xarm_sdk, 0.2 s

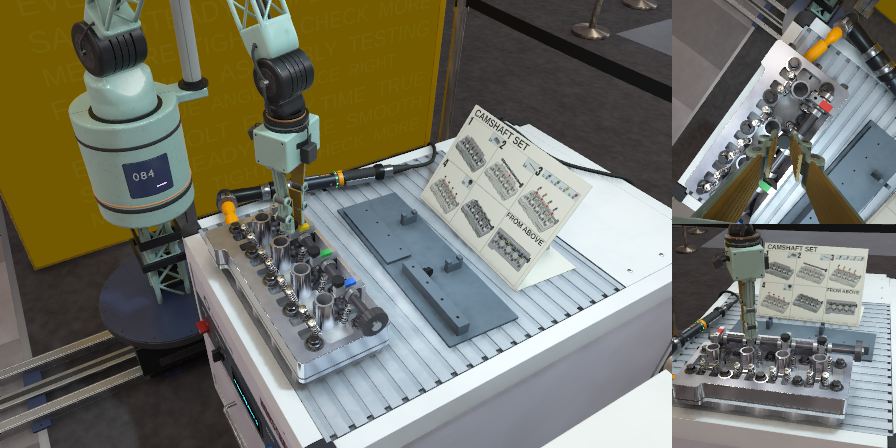R 651 199 197, 0 0 -100, -48 88 0, 24. Camera 1572 -217 995, -67 39 -63, 50 87 0
arm.set_servo_cartesian([650.5, 199.0, 196.7, -179.7, 0.0, -151.4])
arm.set_gripper_position(117)

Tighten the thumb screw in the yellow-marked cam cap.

arm.set_servo_cartesian([650.5, 199.0, 193.7, -179.7, 0.0, -151.4])
arm.set_gripper_position(166)
